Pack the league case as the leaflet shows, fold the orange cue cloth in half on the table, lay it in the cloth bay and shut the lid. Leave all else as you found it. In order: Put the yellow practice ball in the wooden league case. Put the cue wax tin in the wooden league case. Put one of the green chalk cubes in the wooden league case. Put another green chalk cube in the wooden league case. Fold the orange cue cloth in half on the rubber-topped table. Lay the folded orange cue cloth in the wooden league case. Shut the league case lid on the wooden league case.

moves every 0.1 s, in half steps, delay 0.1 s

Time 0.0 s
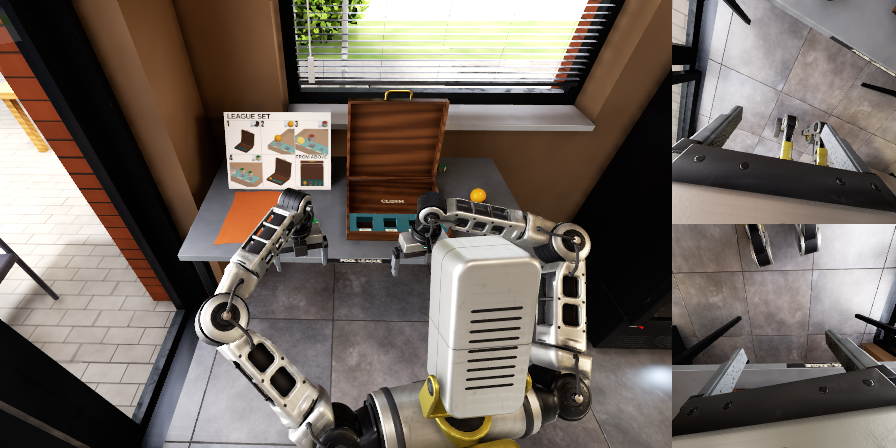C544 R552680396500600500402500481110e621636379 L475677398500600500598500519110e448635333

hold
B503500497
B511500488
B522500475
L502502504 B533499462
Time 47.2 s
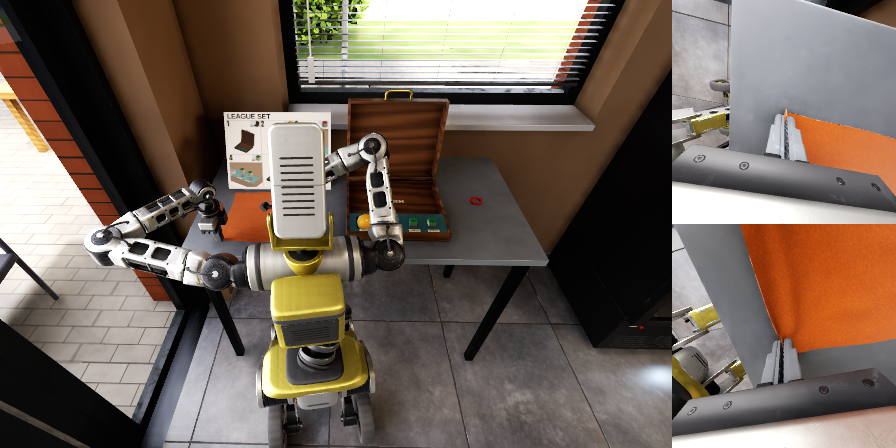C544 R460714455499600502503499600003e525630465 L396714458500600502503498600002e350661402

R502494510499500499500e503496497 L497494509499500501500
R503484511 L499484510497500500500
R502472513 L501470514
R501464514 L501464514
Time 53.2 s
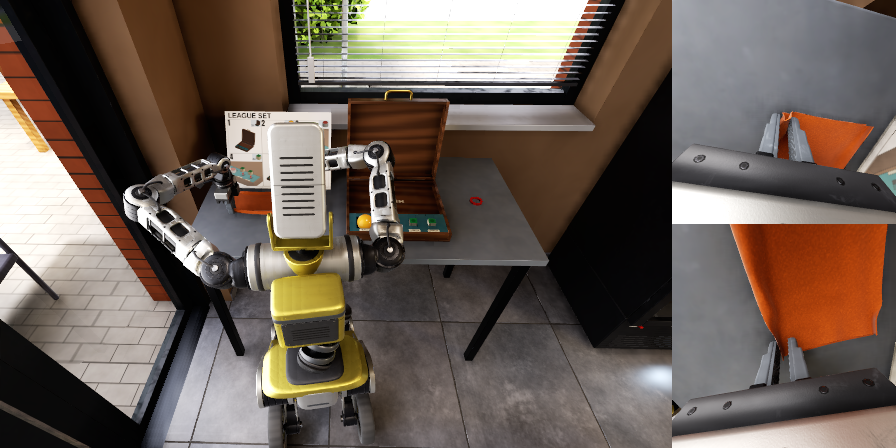C544 R463714492500600502505498600013e531641473 L399714495500600502504498600013e364650432

R502506513 L499504510
R502506510 L499504507
R503506508 L500502506
R503500508499500499500 L499496507499500499500
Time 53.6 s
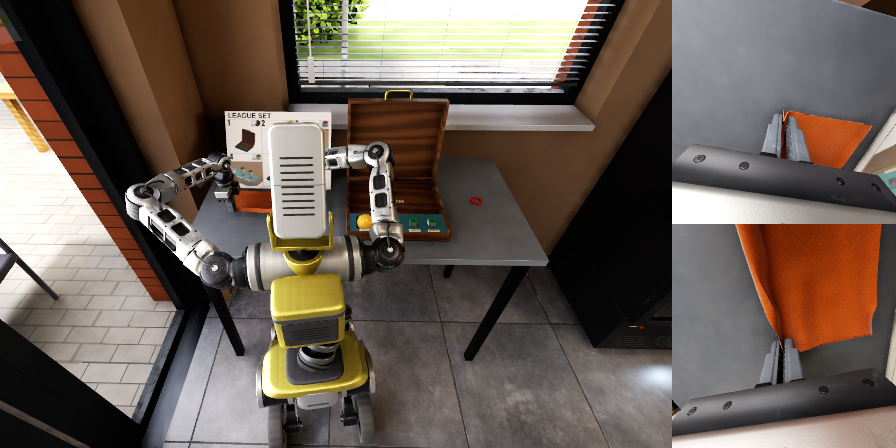C544 R463713493499600501505499600005e531641473 L399714496500600501504499600008e365650433

R503490511 L500486508497500500500
R502476515 L501474514
R501468517500500500495 L502466515
R499476510 L500476511
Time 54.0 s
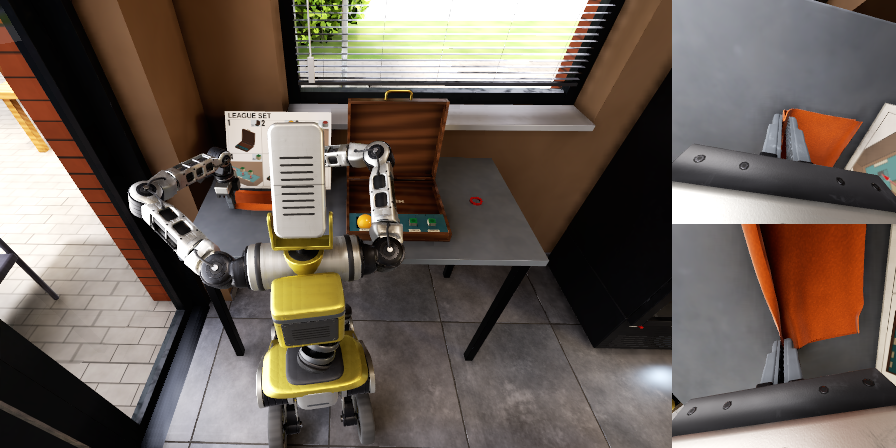C544 R464710496500600500505500600003e531641473 L399710499500600500504500600008e366649434

hold
hold
hold
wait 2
R500466508 L500466508
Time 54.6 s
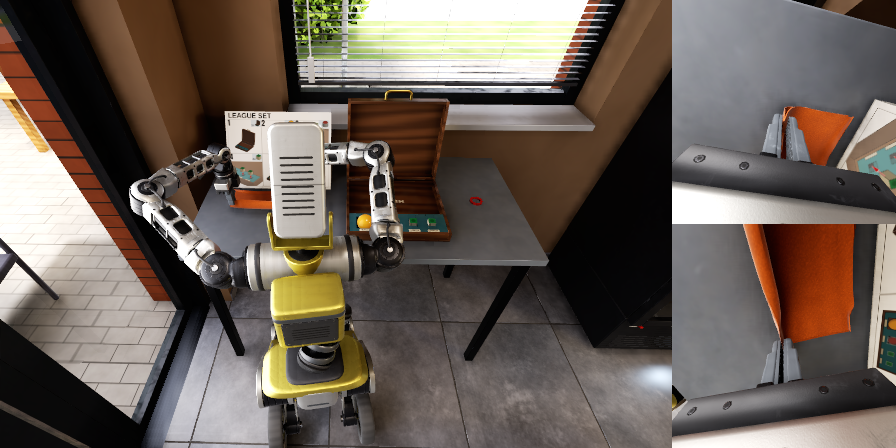C544 R464708497500600500504500600002e531641473 L399708500500600500504500600008e367648435

R502430518e497476486 L501430517
R508406524e492470482 L507406522
R514400529e495472482 L515400522
R531402531503496500500e508474483 L532402519503496500500
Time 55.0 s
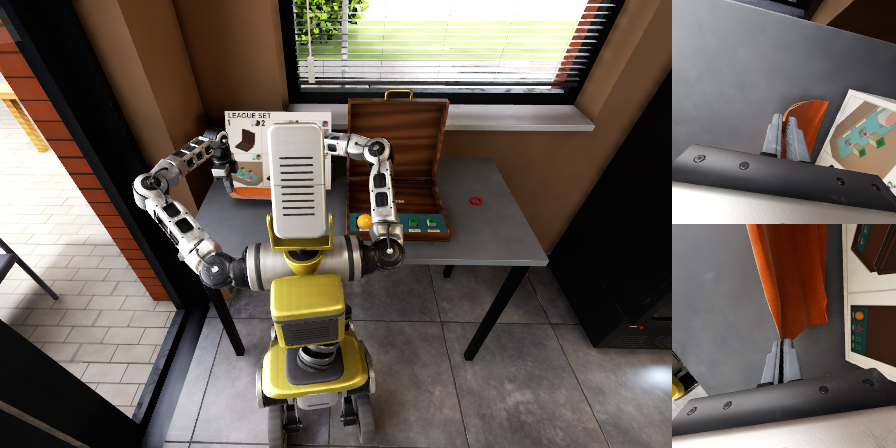C544 R464692501500600500504500600002e530636470 L400692504500600500504500600008e371644437

R551410531506492500500e525474482 L551410512506492500500
R572424531510486501500 L572424502510486501500
R583438531513482501500 L586436495513482501500
R592448528514482499500 L595446492513482501500e547456500
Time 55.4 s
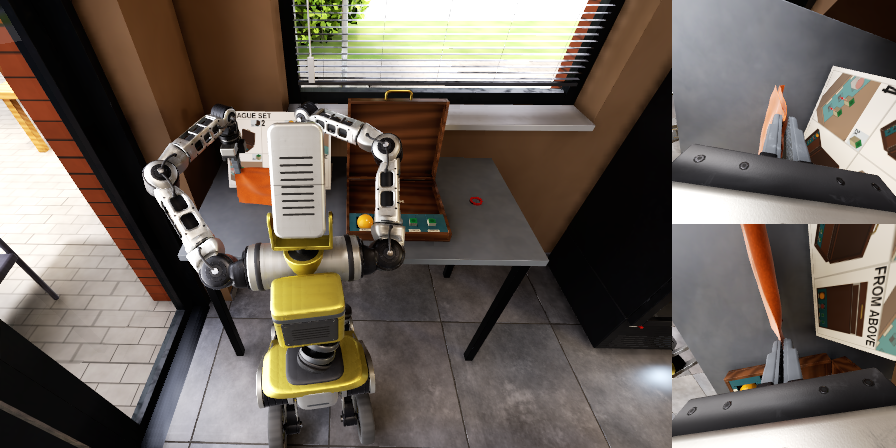C544 R477674508499600506497494600002e536631467 L412674505500600506496494600008e380636439

R592452528513484498500 L594454489513484501500
R577462523510486498500 L579464489510486501500
R556474516506488500500 L558474494506490500500
R530486509504494498500 L530486497503494500500
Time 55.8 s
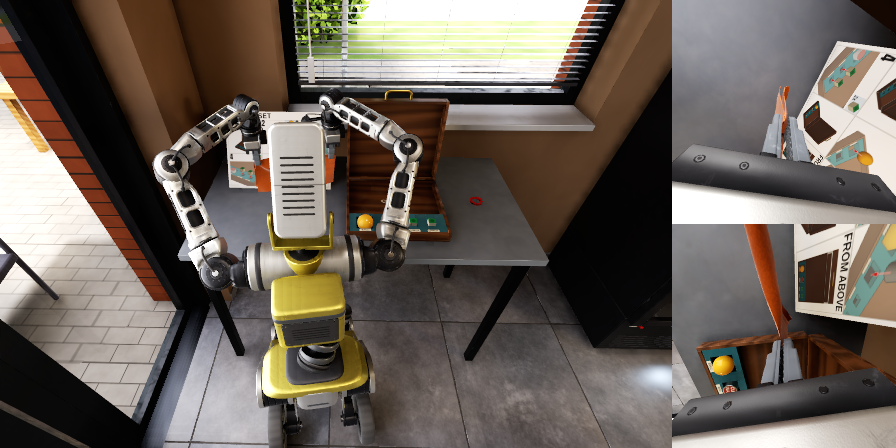C544 R493665513498599513486487598002e549629463 L429665503498599513486487598008e390627439

hold
R500500500 L500500500501500499500
R500502500500500500500
hold
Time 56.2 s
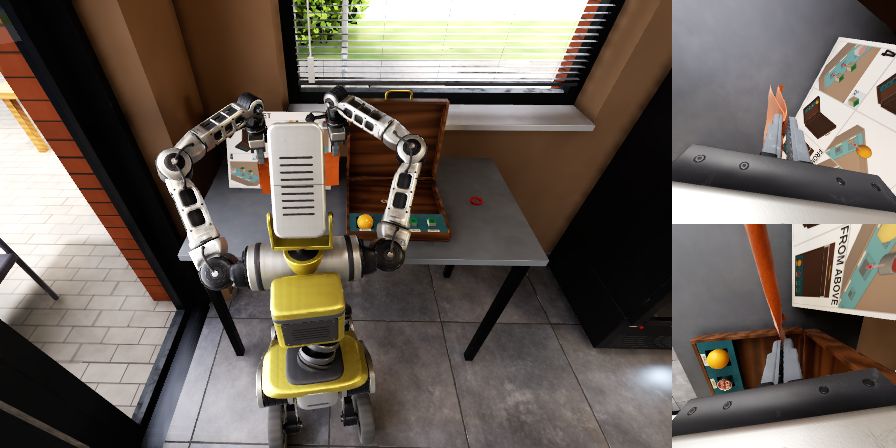C544 R497663514498599515483485597002e552629462 L433663503498599515483485597008e392626439

hold
hold
hold
B501500492
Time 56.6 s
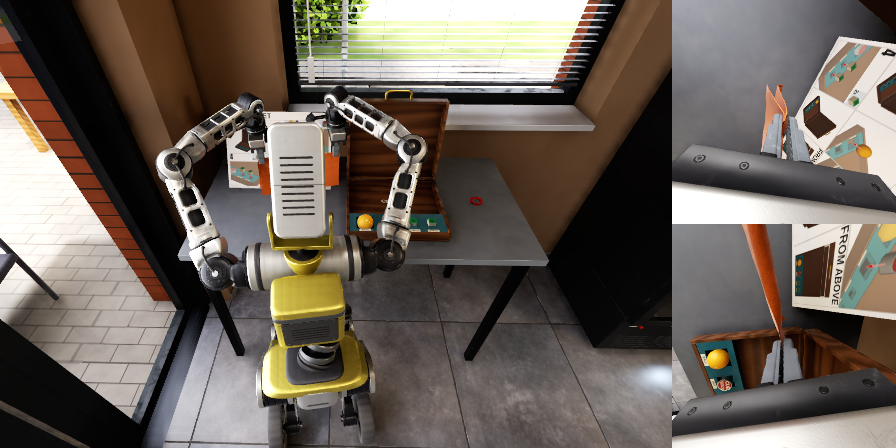C544 R497663514498599515483485597002e552629462 L433663503498599515483485597008e392626439

B502500478
B503500462
R503500500 L503500500 B504500449
B506500439
